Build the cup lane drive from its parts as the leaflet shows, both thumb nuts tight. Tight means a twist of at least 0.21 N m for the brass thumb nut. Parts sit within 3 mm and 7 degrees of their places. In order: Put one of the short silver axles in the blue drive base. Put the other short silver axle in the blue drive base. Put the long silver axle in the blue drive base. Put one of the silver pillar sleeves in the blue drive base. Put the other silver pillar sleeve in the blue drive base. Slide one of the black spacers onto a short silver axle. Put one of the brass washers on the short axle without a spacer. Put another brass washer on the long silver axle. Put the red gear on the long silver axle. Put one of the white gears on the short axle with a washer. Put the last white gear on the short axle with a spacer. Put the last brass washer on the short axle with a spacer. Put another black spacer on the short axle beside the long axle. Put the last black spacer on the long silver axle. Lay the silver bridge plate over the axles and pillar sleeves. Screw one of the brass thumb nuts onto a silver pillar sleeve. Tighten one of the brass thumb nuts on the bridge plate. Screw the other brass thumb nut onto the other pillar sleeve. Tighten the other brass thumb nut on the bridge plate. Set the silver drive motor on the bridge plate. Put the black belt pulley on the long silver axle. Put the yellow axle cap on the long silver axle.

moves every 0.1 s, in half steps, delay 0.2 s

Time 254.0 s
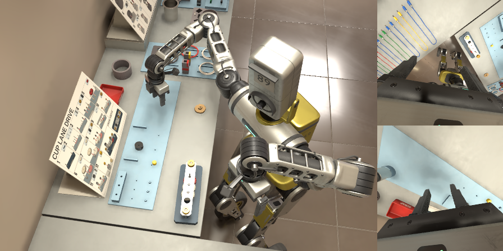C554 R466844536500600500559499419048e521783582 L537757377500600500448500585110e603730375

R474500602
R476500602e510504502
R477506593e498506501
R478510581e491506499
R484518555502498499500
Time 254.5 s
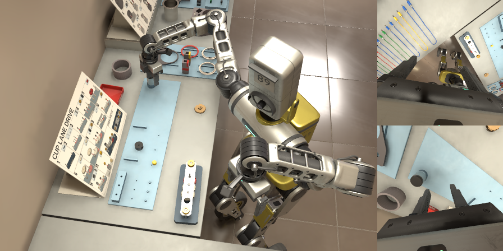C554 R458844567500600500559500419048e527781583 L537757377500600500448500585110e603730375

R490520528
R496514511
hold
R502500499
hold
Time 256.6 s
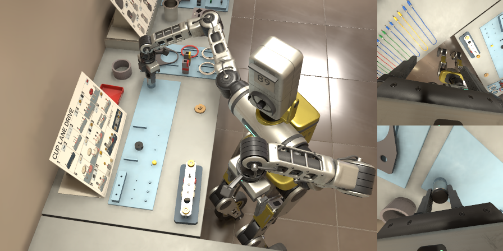C554 R454860578500600500558500419035e523783583 L537757377500600500448500585110e603730375

R500500500500500500490
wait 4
R500478500
R501452497e514498503
R502424490500498500500e523494503
R506406478498496501500e520492502
R514412452500494500500e518490501
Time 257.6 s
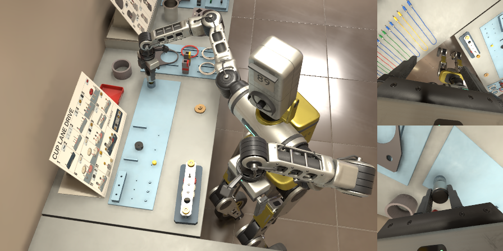C554 R455853578500600500559500419035e524782583 L537757377500600500448500585110e603730375

R519432427500490500500e509496501
R523462407500488500500
R528486397499486498500
R529496394499484498500
R528500392497484499500
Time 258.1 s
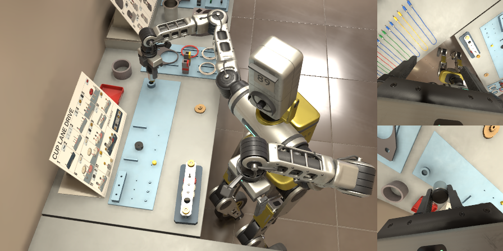C554 R460835557500600501567501425035e527780583 L537757377500600500448500585110e603730375

R528502392498486501500
R528500392500486500500e451518493
R529500394499486498500e438524487
R526500393497486499500e429526482
R529500394498484501500
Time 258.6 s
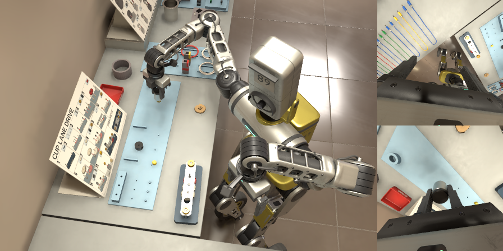C554 R467835530500600501576501435035e520782582 L537757377500600500448500585110e603730375

R529498394500484500500
R529500394499486498500
R528500392499486498500
R529500394500486500500
R529498394498486501500e408534396
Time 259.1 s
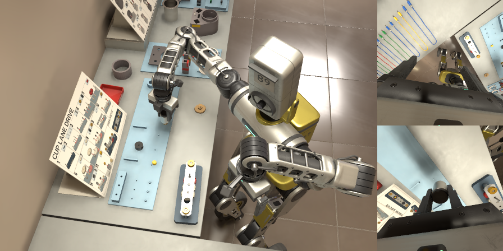C554 R475835501500600500584500446035e495791572 L537757377500600500448500585110e603730375

R529498394498484501500e419528387
R528498392500484500500e429514385
R528500392499486498500e444488385
R529500394499486498500e457474390
R529500394498484501500e469470387
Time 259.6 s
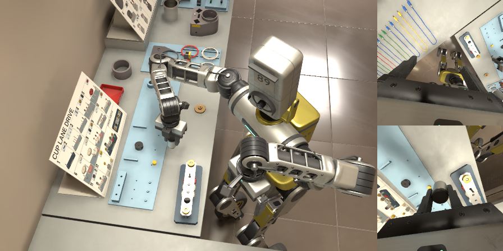C554 R483835471500600500591500459035e471800542 L537757377500600500448500585110e603730375

R529498394498484501500e480474387
R529498394498486501500
R529500394497486499500
R528502397497486499500
R525508405500486500500
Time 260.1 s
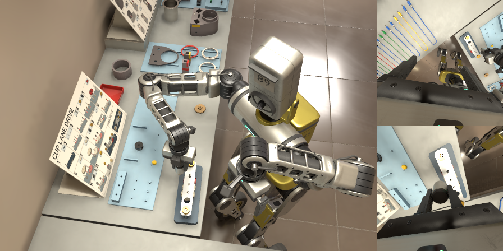C554 R491835442499600500596501472035e463794509 L537757377500600500448500585110e603730375

R519524427500490500500
R514540451497492499500
R507542475
R499534494
R500520500
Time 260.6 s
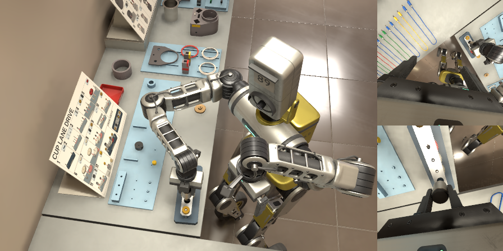C554 R497842421500600500598500481035e467796487 L537757377500600500448500585110e603730375

R498506501
hold
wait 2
R501500502
R501504502
R501506502
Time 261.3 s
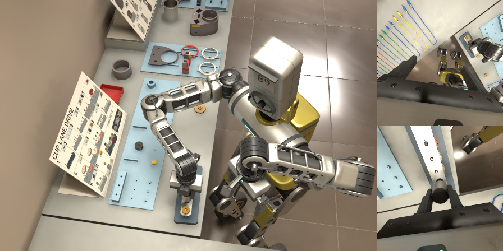C554 R497845421500600500598500481035e467798487 L537757377500600500448500585110e603730375

R501508502
R500508500
R500510500
R500510500
R500508500
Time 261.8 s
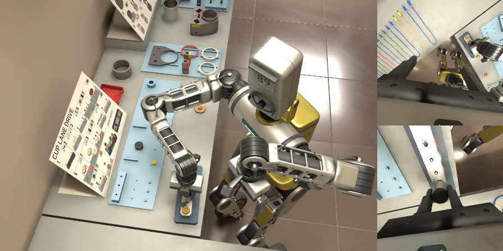C554 R497847422500600500598500481035e467799487 L537757377500600500448500585110e603730375

R500508500
R500508500
R500508500
R500510500
R500508500
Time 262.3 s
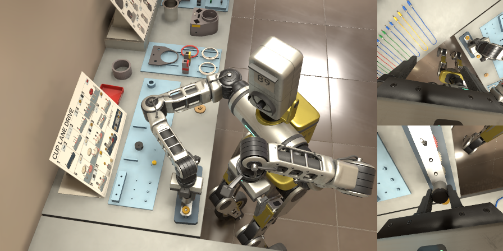C554 R497850421500600500598500481035e467801487 L537757377500600500448500585110e603730375

hold
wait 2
R501508497
R501514497
R501518497500500500500
R499518498
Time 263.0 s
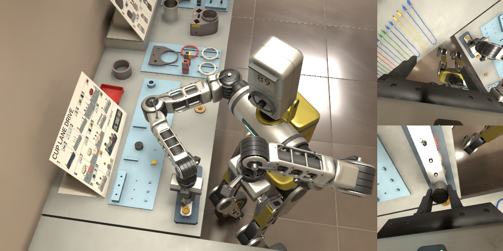C554 R497851422500600500598500481035e467801487 L537757377500600500448500585110e603730375

R499522498
R499524498
hold
hold
R499510498
R499496498
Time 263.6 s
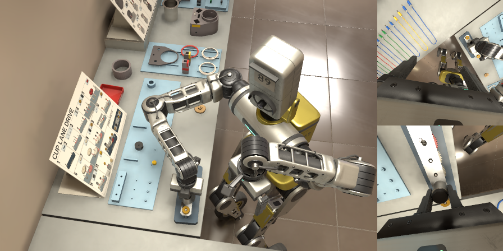C554 R497852422500600500598500481035e467802487 L537757377500600500448500585110e603730375

R499492498
hold
hold
hold
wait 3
R499496498
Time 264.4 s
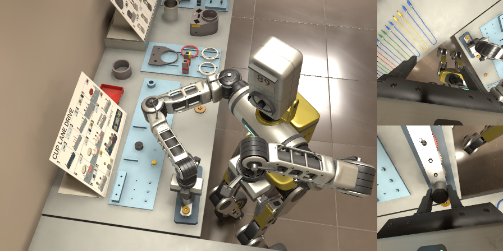C554 R497852422500600500598500481035e467802487 L537757377500600500448500585110e603730375

R499498498
R499500498
hold
hold
R499500498500500500510
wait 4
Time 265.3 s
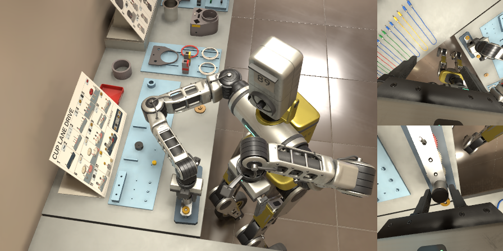C554 R497852421500600500598500481045e467802487 L537757377500600500448500585110e603730375

hold
R500482500500500500504
R499460503
R489442515
R476436534
R457458557
R445484576
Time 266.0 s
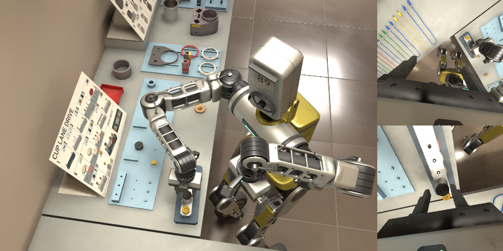C554 R494840425500600500598500481049e466796491 L537757377500600500448500585110e603730375

R440496582
R440500582502498499500
R440500582
R438500583
R438500583
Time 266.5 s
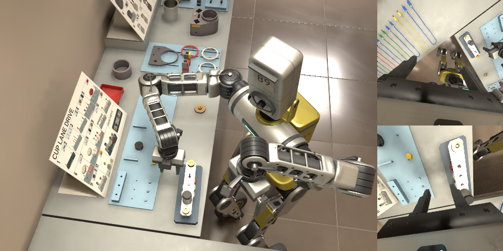C554 R479838445500600500598500482049e463796511 L537757377500600500448500585110e603730375

R440500582500498500500
R440500582
R440502582e529490579
R440504582
R441506580
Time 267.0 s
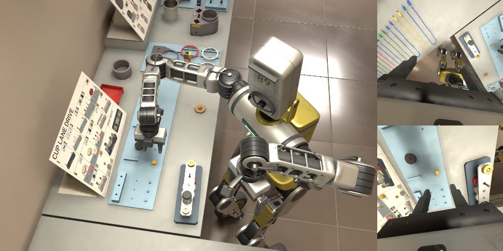C554 R462838468500600500599500483049e468796537 L537757377500600500448500585110e603730375

R447524570501498502500
R457542557
R468554542
R479558527
R487562516
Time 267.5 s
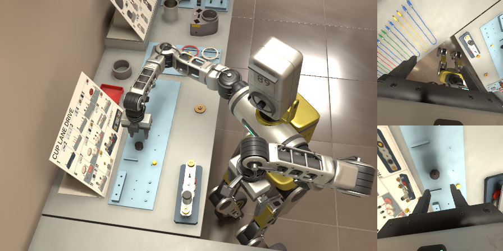C554 R448845487500600500599500484049e476796553 L537757377500600500448500585110e603731375

R493562509
R497550503
R498534501500500500500
R500518500
hold
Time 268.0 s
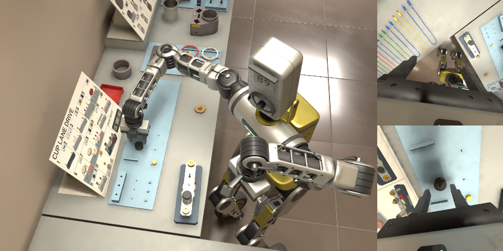C554 R446860491500600500599500484049e478800555 L537757377500600500448500585110e603731375

hold
R500500500
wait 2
R501510502
R501520502
R501528502
R500530500
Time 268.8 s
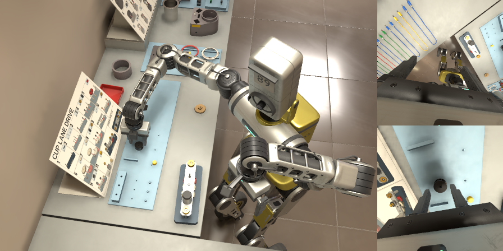C554 R446863491500600500599500484049e478800555 L537757377500600500448500585110e603731375

R500524500
R500516500
R500508500
hold
hold
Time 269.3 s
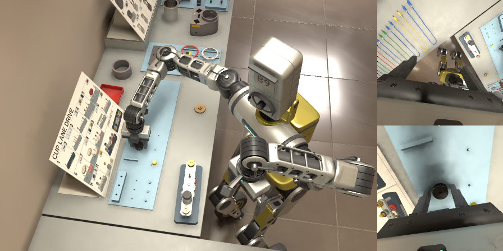C554 R446870491500600500599500484049e478802554 L537757377500600500448500585110e603731375

R500500500500500500460
R500500500500500500460
R500500500500500500465
hold
hold
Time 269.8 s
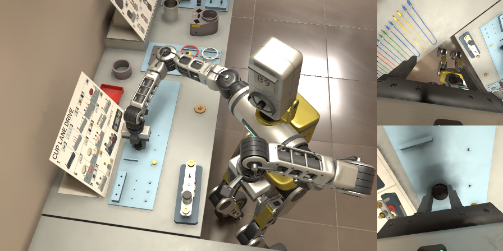C554 R446870491500600500599500484035e478802554 L537757377500600500448500585110e603731375

hold
R500480500
R502454499
R506426493e498474501
R512410488
R530412474
R550426459502498499500
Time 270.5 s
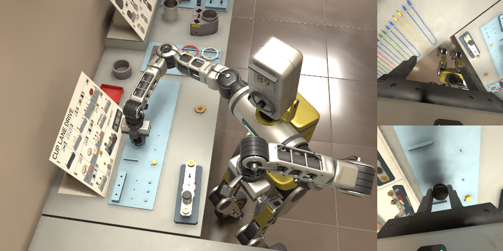C554 R447855490499600500599500484035e478798555 L537757377500600500448500585110e603730375

R566452446
R577478437499498498500
R582494432499496498500
R582498432
R582500432500498500500
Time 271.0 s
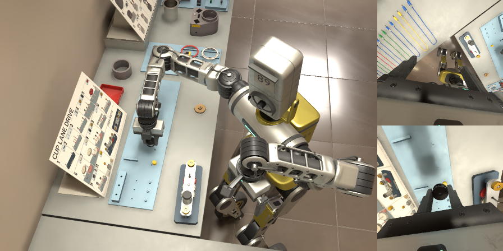C554 R466843474500600500599500486035e472797546 L537757377500600500448500585110e603730375

R582500432
R582500432499498498500e473502416
R583502434499496498500e478496407
R576506439e485504409
R566510446e492512416
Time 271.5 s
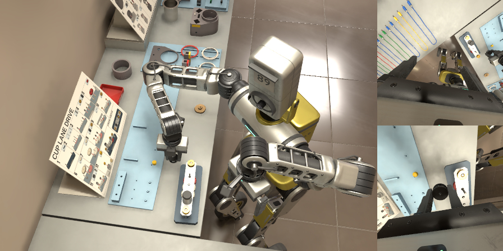C554 R488844456500600500599500489035e464798523 L537757377500600500448500585110e603730375

R545516463497498499500e500512444
R524520481
R510514493
R501504497500500500500
hold
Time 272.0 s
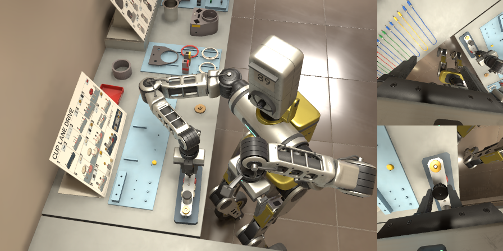C554 R499847447500600500599500490035e463800510 L537757377500600500448500585110e603730375

hold
hold
R499502503
R500504504
R500508504
R501510502
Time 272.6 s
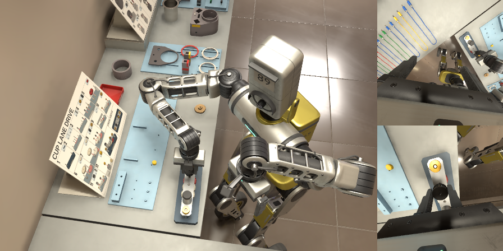C554 R499848447500600500599500490035e464801509 L537757377500600500448500585110e603730375

R500510500
R500510500
R500510500
R500510500
R500510500
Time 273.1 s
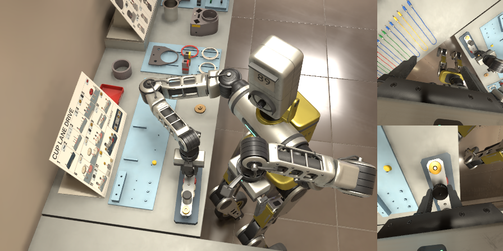C554 R499850448500600500599500490035e464802510 L537757377500600500448500585110e603730375

R500510500
R500510500
R500510500
R500510500
R500510500
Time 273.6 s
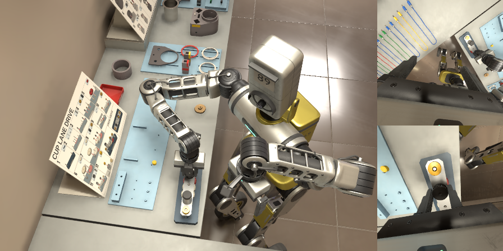C554 R499853447500600500599500490035e464804510 L537757377500600500448500585110e603730375

R500510500
R500510500
R501508502
hold
hold
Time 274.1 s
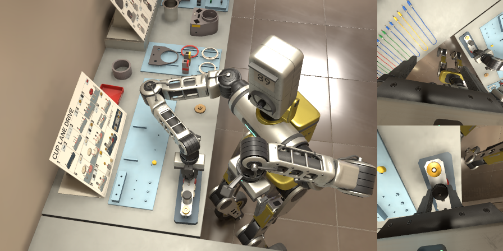C554 R499856447500600500599500490035e464805510 L537757377500600500448500585110e603730375

hold
R500500500502500499510
hold
hold
R500500500
hold
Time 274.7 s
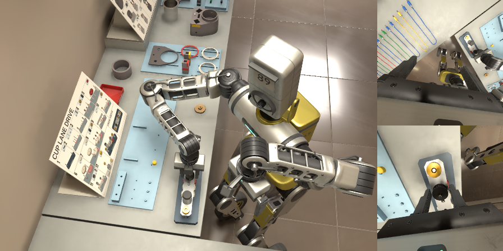C554 R499856448500600500599500490045e464805510 L537757377500600500448500585110e603730375

hold
R500482500
R496462502500502500500
R481448512500514500500
R463446525500528500500
R441464536500542500500
R424486546500556500500
